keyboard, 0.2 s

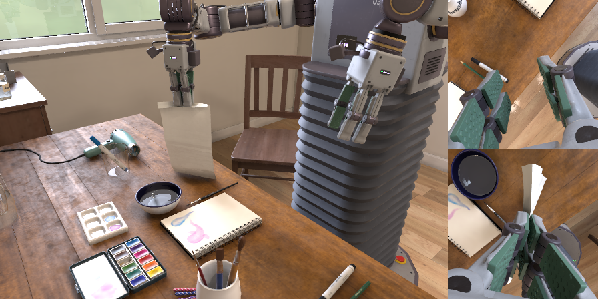R -115 271 861, -1 100 0, 32 0 95, 2. L 236 246 594, -26 97 -1, -4 0 100, 45. Camera 535, -1 44 90, 100 2 0

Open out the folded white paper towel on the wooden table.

R> d8 r21 s9 q8 x2
